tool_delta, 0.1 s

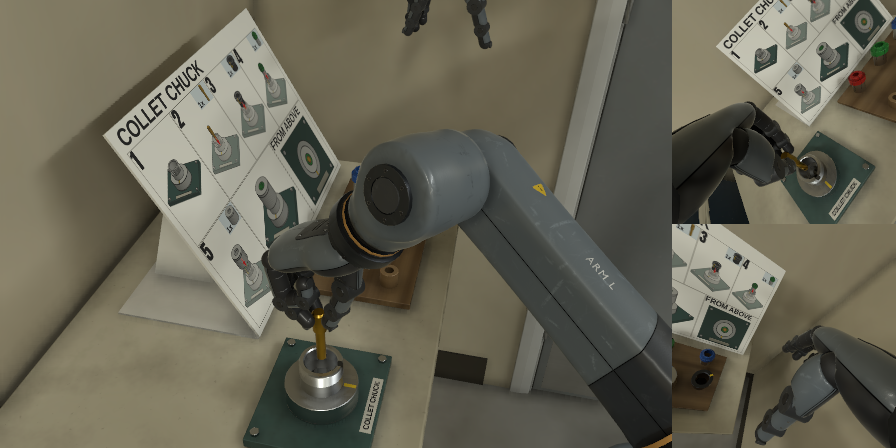R 162 338 946, 0 100 0, -83 0 56, 96, tips 17 -13 122, 29 106 124, 6 107 125, -18 107 121. L -19 449 472, 0 100 0, 83 0 -56, 4, tips 17 -35 123, 24 -58 125, 6 -55 125, -14 -42 57. Camera 588, 0 59 81, 100 1 0

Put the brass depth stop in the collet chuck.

R500500500 L501499504501500500496t502484495i499510497m500507497r500501500
